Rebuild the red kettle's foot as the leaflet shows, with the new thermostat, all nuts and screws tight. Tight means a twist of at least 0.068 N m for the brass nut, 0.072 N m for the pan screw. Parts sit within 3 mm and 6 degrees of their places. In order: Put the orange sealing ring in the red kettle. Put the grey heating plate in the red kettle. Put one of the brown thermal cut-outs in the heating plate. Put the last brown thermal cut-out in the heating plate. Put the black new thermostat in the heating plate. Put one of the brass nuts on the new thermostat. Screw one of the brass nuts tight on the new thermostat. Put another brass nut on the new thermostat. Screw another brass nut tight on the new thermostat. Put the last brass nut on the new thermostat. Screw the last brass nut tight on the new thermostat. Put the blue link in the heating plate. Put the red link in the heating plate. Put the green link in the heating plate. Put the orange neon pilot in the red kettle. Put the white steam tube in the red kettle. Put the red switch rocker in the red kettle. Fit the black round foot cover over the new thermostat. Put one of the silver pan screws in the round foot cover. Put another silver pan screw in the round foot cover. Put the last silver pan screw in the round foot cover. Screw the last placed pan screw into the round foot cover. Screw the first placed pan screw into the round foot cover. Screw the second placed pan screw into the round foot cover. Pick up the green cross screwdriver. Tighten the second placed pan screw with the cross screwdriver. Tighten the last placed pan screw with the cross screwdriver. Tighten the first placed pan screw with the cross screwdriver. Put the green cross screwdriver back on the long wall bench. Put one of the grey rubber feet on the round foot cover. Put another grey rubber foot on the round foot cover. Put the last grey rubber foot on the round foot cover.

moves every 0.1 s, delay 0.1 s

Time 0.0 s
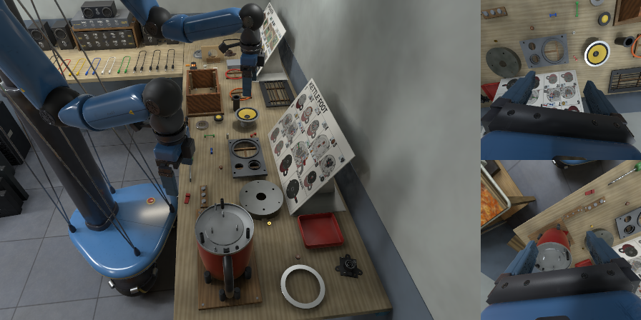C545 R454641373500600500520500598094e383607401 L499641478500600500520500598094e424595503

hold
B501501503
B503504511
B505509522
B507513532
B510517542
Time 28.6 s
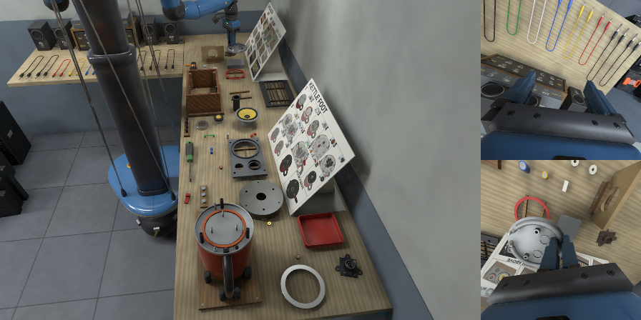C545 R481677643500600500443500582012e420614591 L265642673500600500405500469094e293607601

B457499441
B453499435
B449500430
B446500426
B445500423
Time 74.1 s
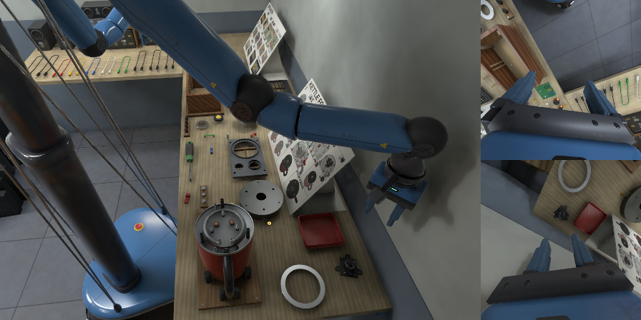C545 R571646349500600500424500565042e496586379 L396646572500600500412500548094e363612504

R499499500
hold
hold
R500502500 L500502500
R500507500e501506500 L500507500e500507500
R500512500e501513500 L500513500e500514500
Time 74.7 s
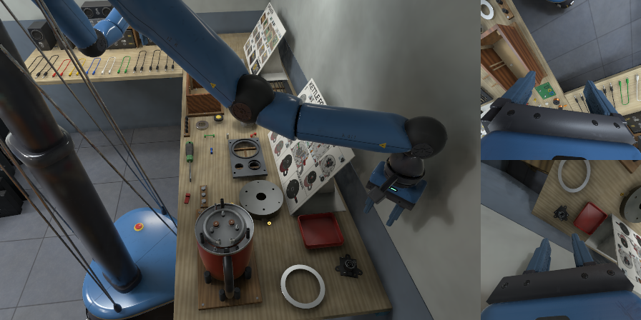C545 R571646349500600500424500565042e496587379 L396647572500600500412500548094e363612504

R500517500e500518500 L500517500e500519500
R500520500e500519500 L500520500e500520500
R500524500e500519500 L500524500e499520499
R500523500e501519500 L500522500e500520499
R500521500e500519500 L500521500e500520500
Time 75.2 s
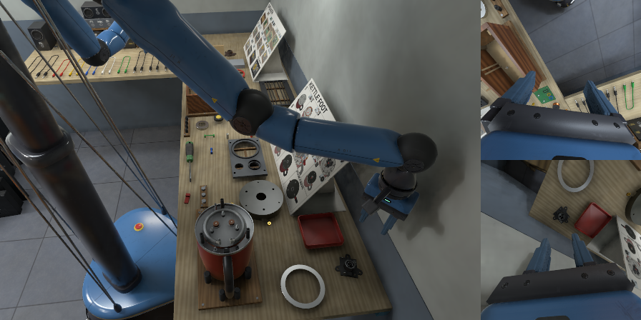C545 R571656349500600500424500565042e496596379 L396657572500600500412500548094e362621503

R500518500e500519500 L500518500e500520500
R500518500e500519500 L499518500e500520500
R500519500e500520500 L500519500e500520500
R500519500e500520500 L500519500e500520500
R500520500e500520500 L500520500e500520500
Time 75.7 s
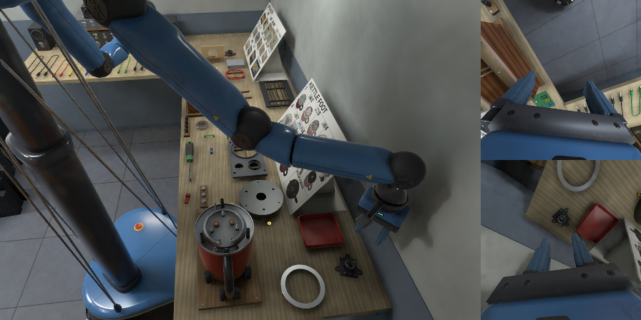C545 R571668349500600500424500565042e496607379 L396668572500600500412500548094e362632503

R500519500e500520500 L500519500e500520500
R499519500e500520500 L500520500e500520500
R499519500e500520500 L500519500e500519500
R500520500e500519500 L499519500e500519500
R500518500e501519500 L499518500e500519500
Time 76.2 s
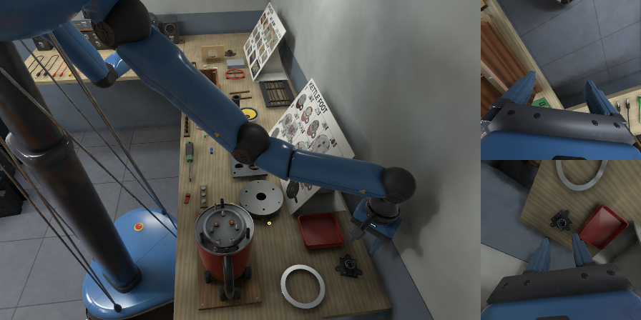C545 R571679349500600500424500565042e496618379 L396679572500600500412500548094e362643503

R500518500e500519500 L500518500e500519500
R500519500e500519500 L500519500e500519500
R500518500e500519500 L500518500e500519500
R500518499e500519500 L500518500e500519500
R500519499e500519500 L500519500e500520500
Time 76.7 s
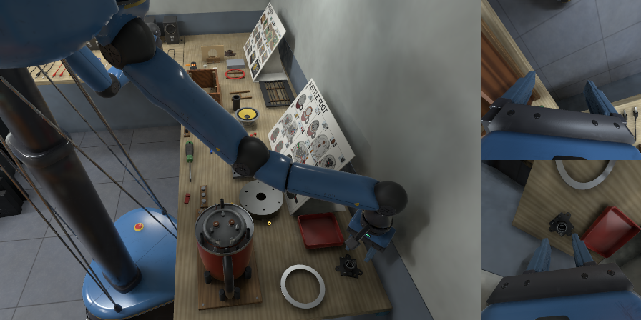C545 R571689349500600500424500565042e496629379 L396690572500600500412500548094e362654503

R500519500e500520500 L500520500e500520500
R500518500e500520500 L500519500e500520500
R499516500e500520500 L500515500e500519501
R499511500e500517500 L500510500e501516502
R500505500e500509500 L500506500e500509501
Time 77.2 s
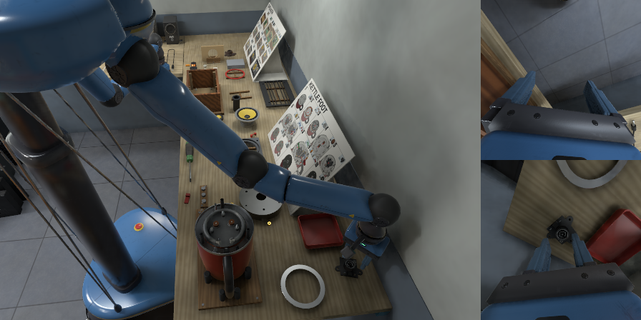C545 R571700349500600500424500565042e496640379 L396700572500600500412500548094e362665504

R500501500
hold
hold
hold
hold
R498507501
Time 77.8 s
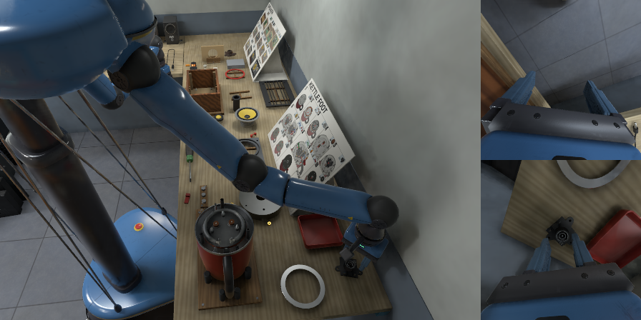C545 R571701349500600500424500565042e496642379 L396702572500600500412500548094e363667504

R497513501
R498514501
R499513500
R499508500
hold
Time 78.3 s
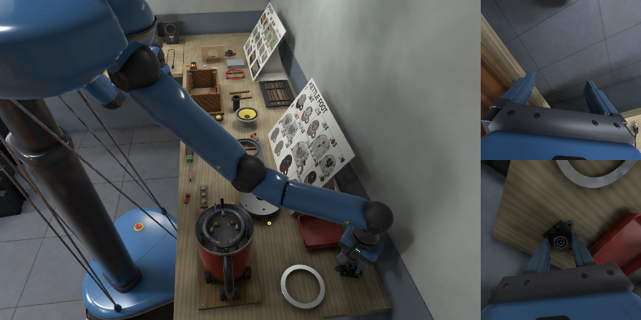C545 R570707349500600500424500565042e496643379 L396702572500600500412500548094e363667504

hold
R500500500500500500460
R500500500500500500460
R500500500500500500460
R500500500500500500463
hold
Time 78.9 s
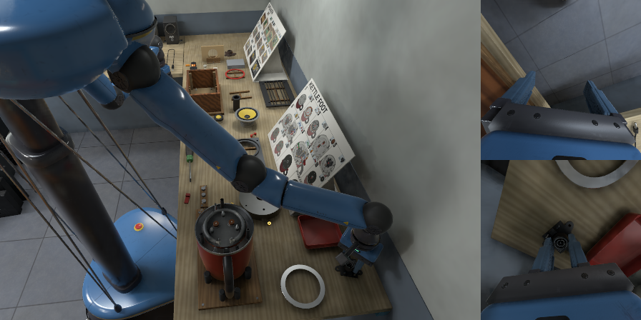C545 R570707349500600500424500565029e496643379 L396702572500600500412500548094e363667504

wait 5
R500499500 L499498500
R500495500e501495499 L499495500e500496500
R500490500e501489499 L500490500e500490500
R500485500e501484499 L500485500e500485500
R499480500e500481500 L500481500e500481500
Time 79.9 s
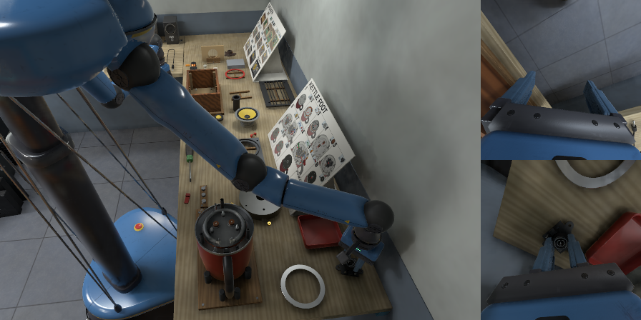C545 R570705349500600500424500565028e496641379 L396699572500600500412500548094e363665504

R500476500e500479500 L500477500e500479501
R500473500e500479500 L500473500e501479501
R499476500e500480500 L500476500e500480501
R499480500e500479499 L500480500e500480500
R500479500e501478499 L499479500e500479500
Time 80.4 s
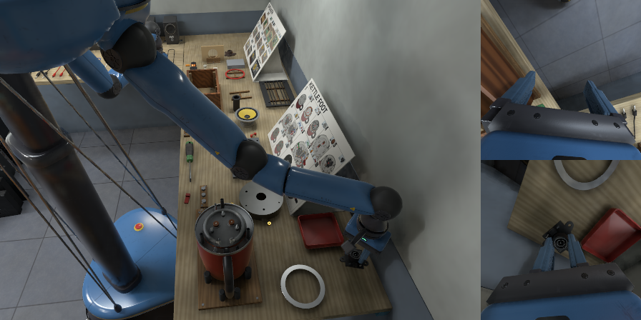C545 R570692349500600500424500565028e496630379 L396686572500600500412500548094e363654504

R500477500e501478499 L499478500e500479500
R500478500e500479500 L500479500e500479500
R500480500e500479499 L500481500e500480500
R500480500e500479499 L500480500e500480500
R500479500e500479500 L500479500e500480500
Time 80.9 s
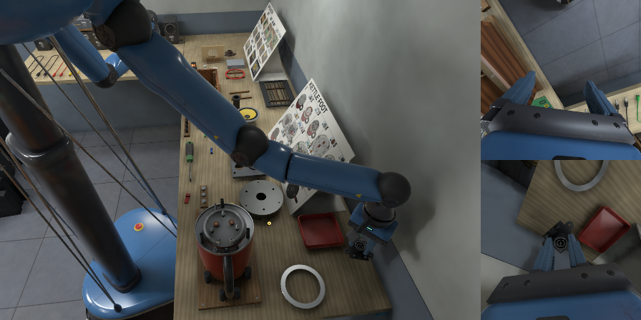C545 R570681349500600500424500565028e496618379 L396675572500600500412500548094e363642504

R500480500e500479500 L500480500e500480500
R499480500e500479500 L500480500e500480500
R499478500e500479500 L499478500e500479500
R500478500e500478499 L499479500e500479500
R500479500e501478499 L500479500e500479500
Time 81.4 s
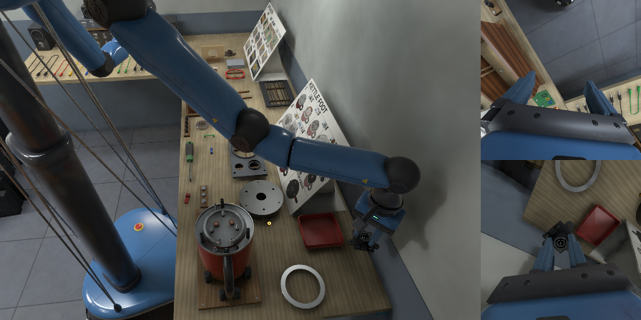C545 R570669349500600500424500565028e495606379 L396663572500600500412500548094e363630504

R500479500e500479499 L500479500e500479500
R500479500e500479500 L500479500e500480500
R500479500e500479499 L500480500e500480500
R499480500e500479499 L500481500e500480499
R499483500e500479499 L500483500e499480499
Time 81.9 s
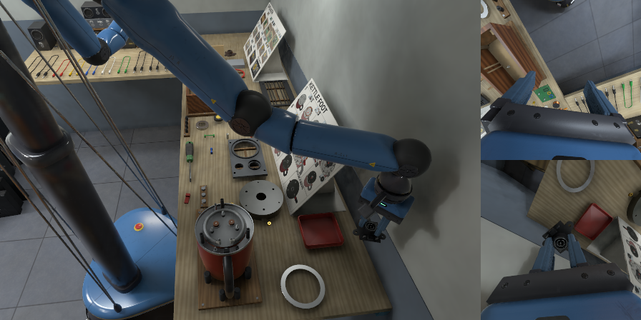C545 R570657349500600500424500565028e496595379 L396652572500600500412500548094e363619504

R499488500e501482499 L499488499e499483498
R500493500e501489499 L499493499e499491499
L500497500
hold
R500498500
